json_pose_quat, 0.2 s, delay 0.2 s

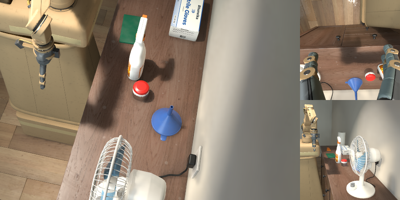R 121 -320 230, 0 0 -100, 0 100 0, 106, tips 0 -63 122, 10 62 123, -10 62 123. Camera 446 -944 1294, 1 49 -87, 98 19 11
{"arm": {"position": [0.121, -0.320, 0.230], "rotation": [0.001, 0.000, 1.000, 0.000], "gripper": 0.106, "thumb": [0.000, -0.063, 0.122], "index": [0.010, 0.062, 0.123], "middle": [-0.010, 0.062, 0.123]}}

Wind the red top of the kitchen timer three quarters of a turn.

{"arm": {"position": [0.131, -0.317, 0.227], "rotation": [0.001, -0.074, 0.997, 0.000]}}
